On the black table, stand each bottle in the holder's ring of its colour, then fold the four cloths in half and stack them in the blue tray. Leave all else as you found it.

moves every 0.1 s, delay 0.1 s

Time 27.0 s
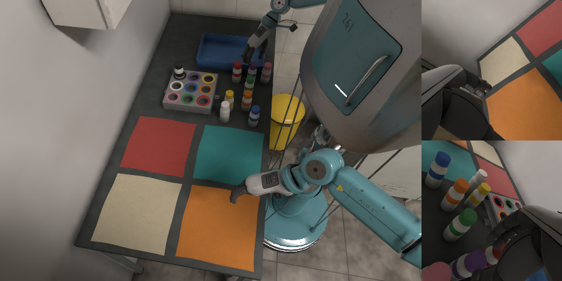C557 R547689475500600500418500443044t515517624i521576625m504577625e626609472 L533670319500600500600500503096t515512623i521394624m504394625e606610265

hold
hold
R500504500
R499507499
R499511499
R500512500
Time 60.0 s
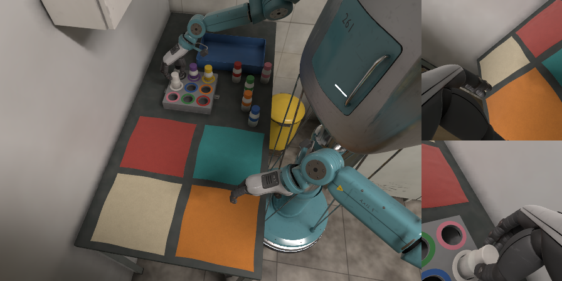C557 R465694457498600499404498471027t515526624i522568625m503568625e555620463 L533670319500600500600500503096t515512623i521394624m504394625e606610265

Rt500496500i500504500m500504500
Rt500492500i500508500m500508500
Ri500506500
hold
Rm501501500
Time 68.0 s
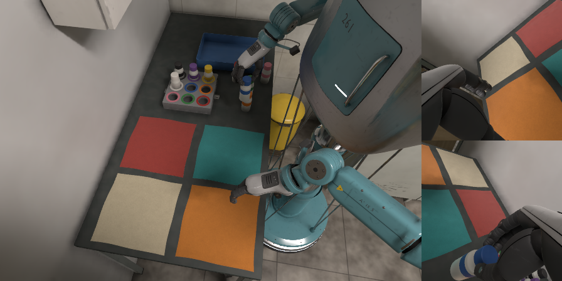C557 R531665423501600500407501464025t515526624i521566625m505566626e611616476 L533670319500600500600500503096t515512623i521394624m504394625e606610265

R460499526500496500500
R460499526500496501500t501512497i499493498m500495498
R460500525500496501500t501513497
R459500525500495500500t501515497i500491498m500494498
R460500525500495500500t501515496i500491498
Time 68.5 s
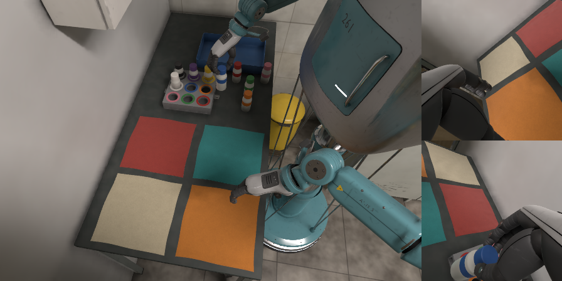C557 R510665436500600500410500457025t515526624i521566625m504566625e591612487 L533670319500600500600500503096t515512623i521394624m504394625e606610265

R460500526500496500500
R460501526500496500500
R460500525500496501500
R466507522500496501500
R474517517
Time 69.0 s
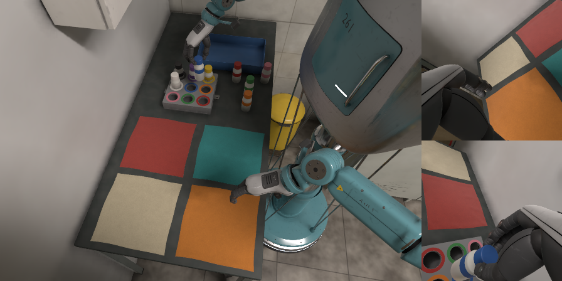C557 R489666449501600500414501450024t515527624i521566625m504566625e573606492 L533670319500600500600500503096t515512623i521394624m504394625e606610265

R484525511
R493528504
R499527501
R500523500
R500517500t500512497i499493498
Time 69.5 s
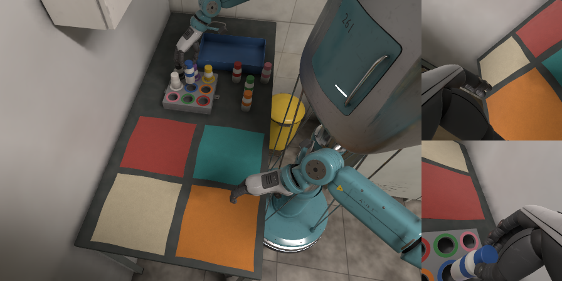C557 R481677454500600500415500448024t515527624i521566625m504566625e566609487 L533670319500600500600500503096t515512623i521394624m504394625e606610265

R500512499t500510497i499494498m500495498
R500508500
hold
Rt501511498
hold
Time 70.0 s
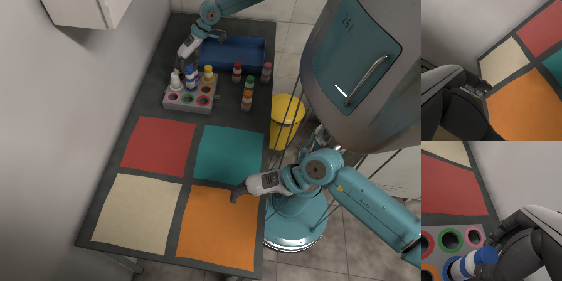C557 R481684454500600500415500448025t515526624i521566625m504566625e566611484 L533670319500600500600500503096t515512623i521394624m504394625e606610265

hold
R501500500
R501501499
R501503499
R500505499
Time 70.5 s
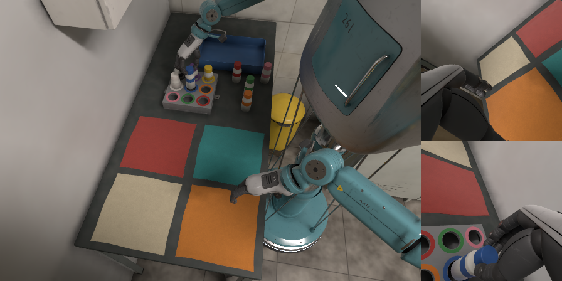C557 R481684454500600500415500448025t515526624i521566625m504566625e566611484 L533670319500600500600500503096t515512623i521394624m504394625e606610265

R500505500
R500505500
R500506500
R500506500
R500505500
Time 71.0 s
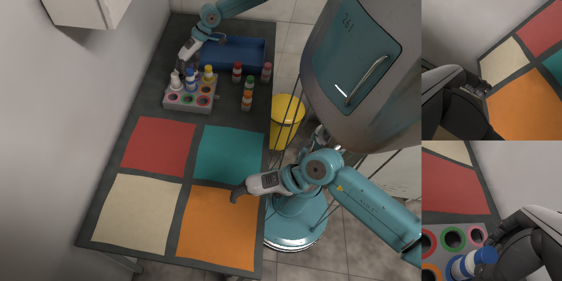C557 R481686454500600500415500448025t515526624i521566625m504566625e566612483 L533670319500600500600500503096t515512623i521394624m504394625e606610265

R500505500
R500505500
R500506500
R500506500
R500505500
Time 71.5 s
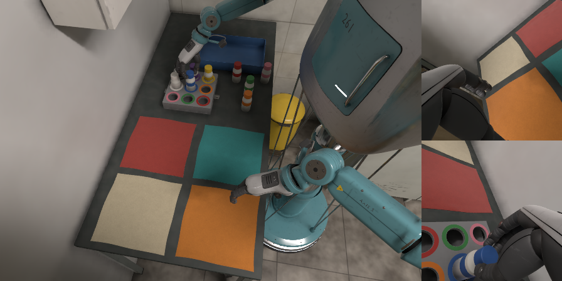C557 R481689454500600500415500448025t515526624i521566625m504566625e565613481 L533670319500600500600500503096t515512623i521394624m504394625e606610265

R500505500
R500505500
R500505500
R500505500
R500506500
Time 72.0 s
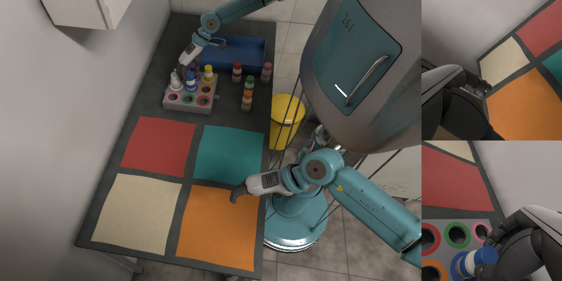C557 R481692454500600500415500448025t515526624i521566625m504566625e564614480 L533670319500600500600500503096t515512623i521394624m504394625e606610265

R500506500
R500505500
R500505500
R500500500t500514497i500493499
Rt500515496i500493498
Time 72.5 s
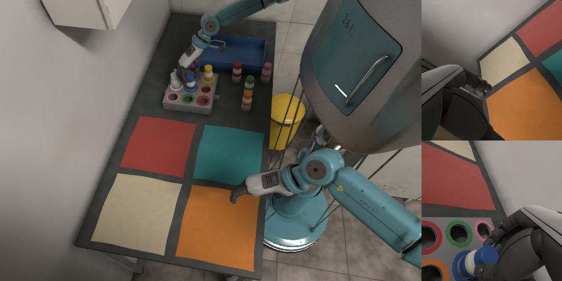C557 R481694454500600500414500448025t515526624i521566625m504566625e564615478 L533670318500600500600500503096t515512623i521394624m504394625e606610265

hold
Ri499492498
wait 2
Rt501511497i500493498
R501500500t500505499i500497499m500498499
Rt500499500i500501500m500501500
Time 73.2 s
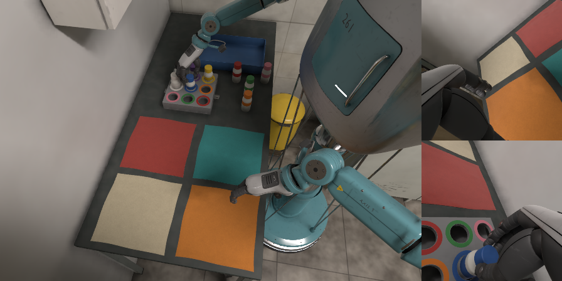C557 R481694454500600500415500448025t514527624i521566625m504567625e564615479 L533670319500600500600500503096t515512623i521394624m504394625e606610265

R500500501
Rt500499500i500502500m500502500
Rt500498500i500502500m500502500
Rt500496500i500505500m500505500
Rt501492500i500508500m500507500
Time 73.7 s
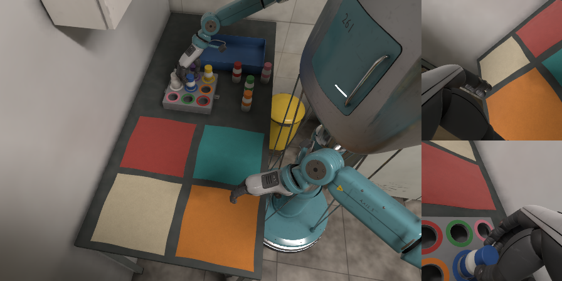C557 R481694454500600500415500448030t514524624i521569625m504569625e564615479 L533670319500600500600500503096t515512623i521394624m504394625e606610265

Rt501494500i500506500
hold
Ri500501500
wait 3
R500495500
R500489500
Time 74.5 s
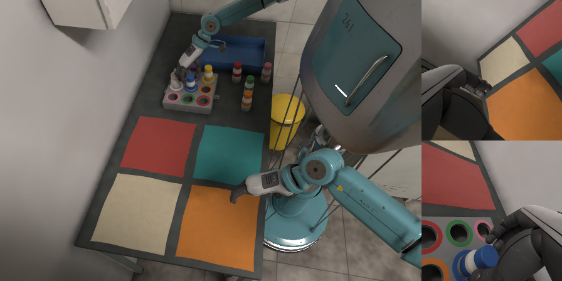C557 R481694454500600500415500448043t515518624i521576625m504576625e564615479 L533670319500600500600500503096t515512623i521394624m504394625e606610265

R501481500
R504477498
R516477494500502500500
R529482490500504500500
R539489486500506500500
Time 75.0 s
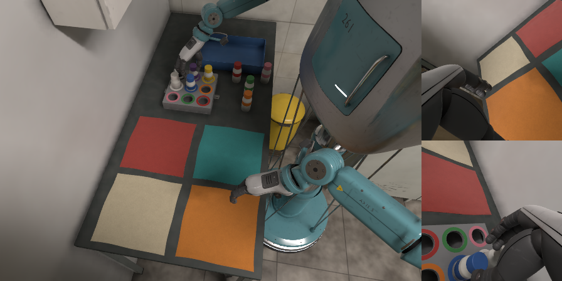C557 R484685453500600500414500449043t515518624i521576625m504576625e568612484 L533670319500600500600500503096t515512623i521394624m504394625e606610265

R545496484500506500500
R547500483500506500500
R546500483500506500500e547508491
R546500483500506500500e548507487
R547500483500505499500e548505484
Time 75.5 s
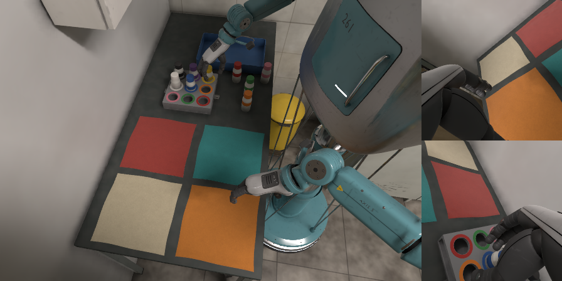C557 R506682445499600500409500459043t515518624i521576625m504576625e590613486 L533670319500600500600500503096t515512623i521394624m504394625e606610265

R547500483500505499500e548502481
R546500484500506500500
R544501484500506500500
R541504485500505500500
R529512489500503500500
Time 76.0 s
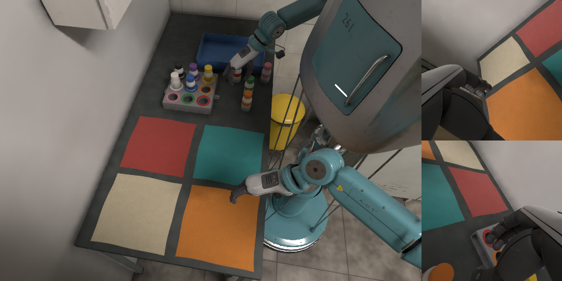C557 R531681437500600500405500468043t515518624i521576625m504576625e616614475 L533670319500600500600500503096t515512623i521394624m504394625e606610265

R516519494
R507520498
R502515500
R500508500
hold
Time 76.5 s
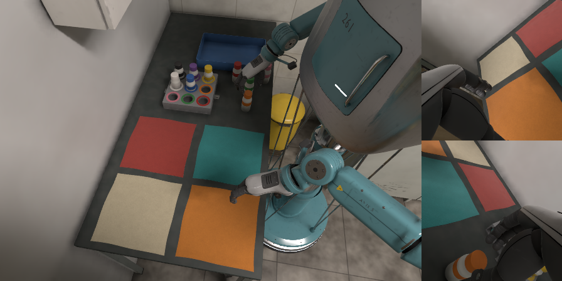C557 R539689434500600500404500471043t515518624i521576625m504576625e623614469 L533670319500600500600500503096t515512623i521394624m504394625e606610265

hold
hold
R499503500
R499506499
R500510499
R500512500500501500500
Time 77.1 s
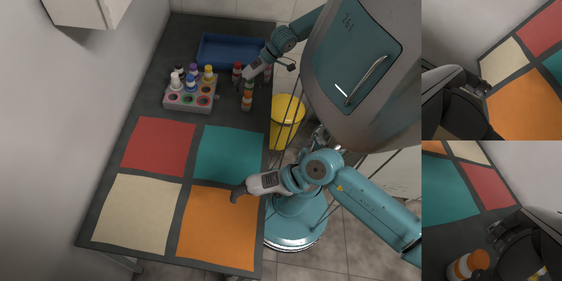C557 R539691433500600500404500471043t515518624i521576625m504576625e623614468 L533670319500600500600500503096t515512623i521394624m504394625e606610265

R500511500
R500509500
hold
hold
R500500500
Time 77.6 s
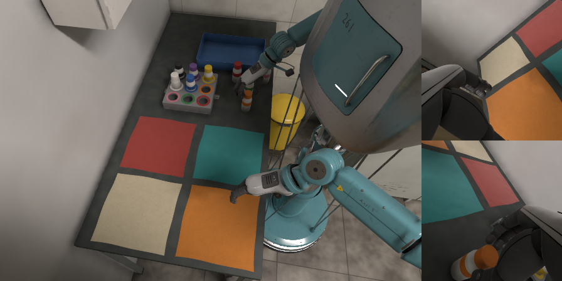C557 R539696433500600500404500472043t515518624i521576625m504576625e622616466 L533670319500600500600500503096t515512623i521394624m504394625e606610265

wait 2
Rt500506500i500495500m500494500
Rt500511500i500489500m500489500
Rt500512500i500488500m500488500
Rt500501500i500499500m500499500
Rt500505499i500498499m500499499
Rt501512497i500495498m501497498
Rt501515496i499491498m501495498
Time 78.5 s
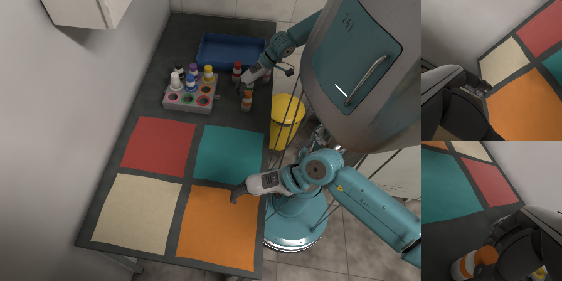C557 R539696433500600500404500472028t515525624i521568625m504568626e622616466 L533670319500600500600500503096t515512623i521394624m504394625e606610265

hold
Rt501514496i499490497m500493498
Rt501511497i500491498m500494498
Rt501509498i500493498
Rm500495499
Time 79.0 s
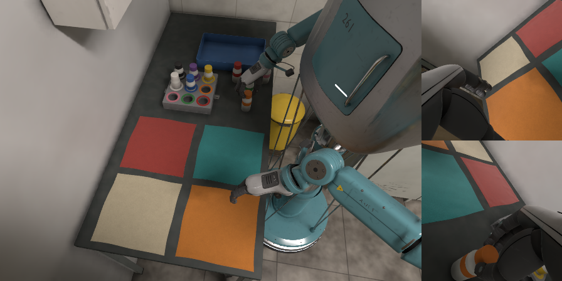C557 R539696433500600500404500472025t515527624i521567625m504567625e622616466 L533670319500600500600500503096t515512623i521394624m504394625e606610265

Ri500494499m500496499
hold
R500496500
R500491500
R500484500
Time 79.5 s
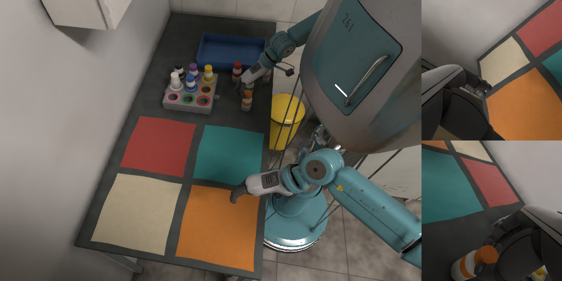C557 R539695433500600500404500472025t515527624i522566625m504567625e622616467 L533670319500600500600500503096t515512623i521394624m504394625e606610265

R500478500
R500471500
R500465500
R499459500500498499500
R498457501500496499500t500511497
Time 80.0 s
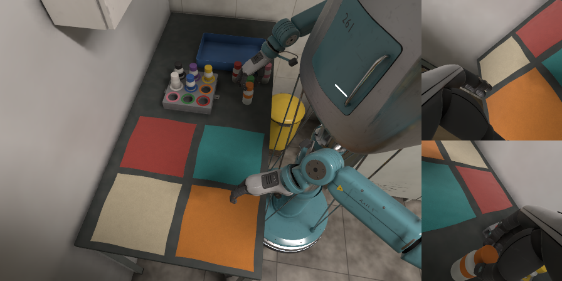C557 R539682433500600500404500472025t515527624i522566625m504567625e625612470 L533670319500600500600500503096t515512623i521394624m504394625e606610265

R489461505500495500500t500513497i499493498m500495499
R477470510499494500500t500514496i499492497m500495498
R466483515499494500500t501512497i499493498
R459494518500494500500t501510498i500494499
R456500519500494500500m501496499
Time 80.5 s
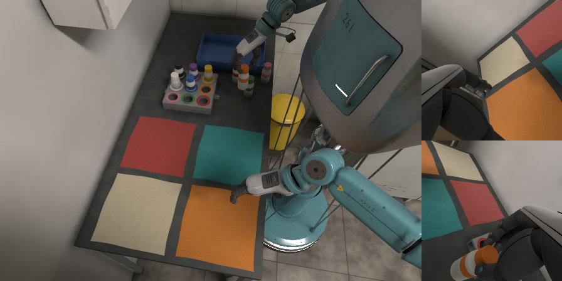C557 R531665437500600500407500463025t515527624i521566625m503567625e615608483 L533670319500600500600500503096t515512623i521394624m504394625e606610265

R456500519500494500500
R456500519500494500500t501512497i499493498m501495499
R456501519500494500500t501513496i499492497m500494498
R458507518500494500500t501512497i499493498m500495498
R463513517500494500500t501513497m500495498
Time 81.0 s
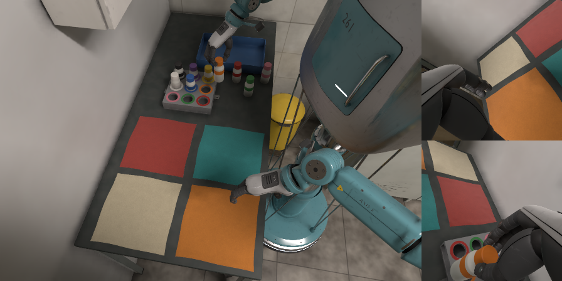C557 R508666447501600500412501453025t515527624i521566625m504567626e590605493 L533670319500600500600500503096t515512623i521394624m504394625e606610265

R476523511t501515496i500492498m500494498
R489530505500498501500
R498531501
R501526500m501494498
R501519499
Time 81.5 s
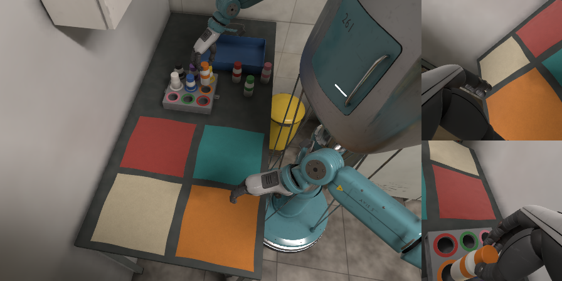C557 R497678452501600500415501447024t515527624i522566625m503567625e579607491 L533670319500600500600500503096t515512623i521394624m504394625e606610265

R501513499t501509498i499494499m501496499
R500506500
hold
Ri499494498
hold
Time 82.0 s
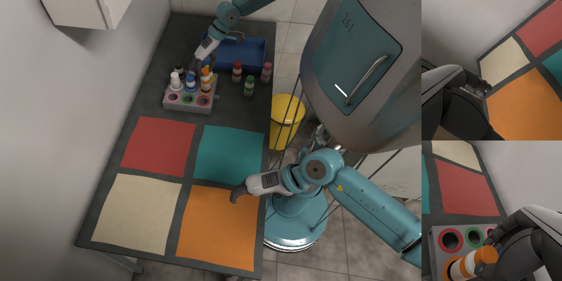C557 R497683452500600500415500447025t515527624i521566626m504567626e579610489 L533670319500600500600500503096t515512623i521394624m504394625e606610265

hold
R500501499
R500502498
R500503498
R500504500
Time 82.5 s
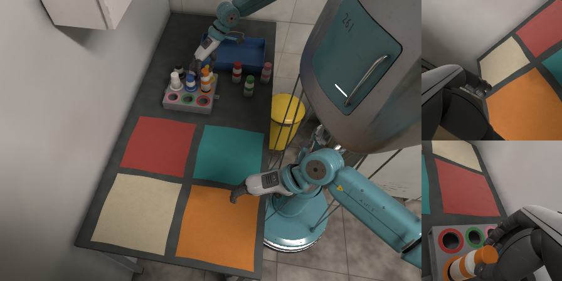C557 R497684451500600500415500448025t515527624i521566625m504567626e579610489 L533670319500600500600500503096t515512623i521394624m504394625e606610265

R500505500
R500505500
R500505500
R500506500
R501506500
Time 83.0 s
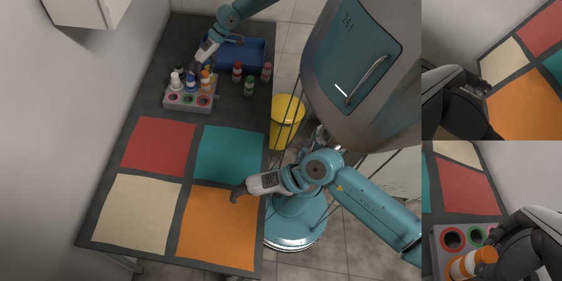C557 R497686451500600500415500448025t515527624i521566625m504567626e578611488 L533670319500600500600500503096t515512623i521394624m504394625e606610265

R501505500
R501505500499500501500
R500505501
R501506501
R500505500
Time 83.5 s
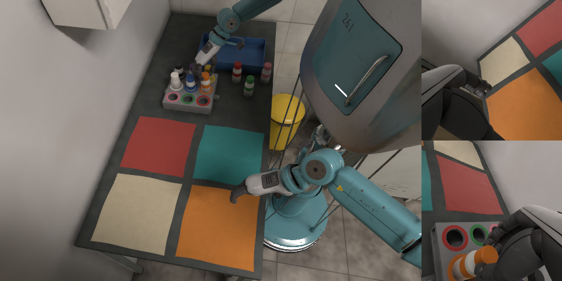C557 R497689451500600499415499448025t515527624i521566625m504567626e578612487 L533670319500600500600500503096t515512623i521394624m504394625e606610265

R500505500500500501500
R500505500
R501506500
R501505500499500501500
R500505501
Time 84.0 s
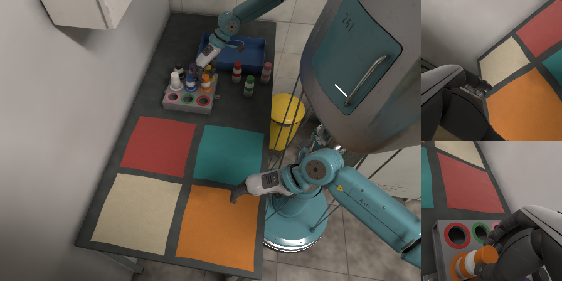C557 R497692451499600499415498448025t515527624i521566625m504567626e578613486 L533670319500600500600500503096t515512623i521394624m504394625e606610265

R500506501
R500505500
R500505500
R500500500t500511497i500493498m500495498
Rt500512497
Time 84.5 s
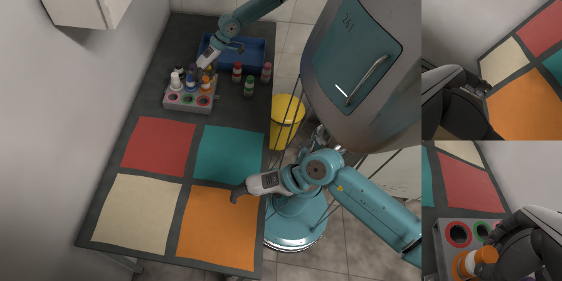C557 R497694451497600498415497448025t515527624i521566625m504567626e578613485 L533670318500600500600500503096t515512623i521394624m504394625e606610265

hold
Rm500495498
R501500500
hold
Rt501509498i500495499m500496499
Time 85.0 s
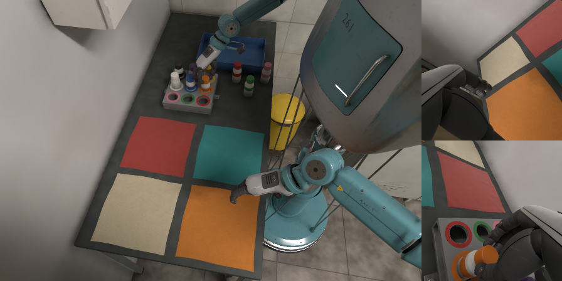C557 R497694452498600498415497448025t515527624i521566625m504567625e578613485 L533670319500600500600500503096t515512623i521394624m504394625e606610265

Rt500503500i500498500m500499500
Rt500499500i500501500m500501500
Rt500499500i500501500m500501500
Rt500498500i500502500m500502500
Rt500498500i500502500m500503500
Rt500494500i500506500m500506500
Rt500493500i500507500m500507500
hold
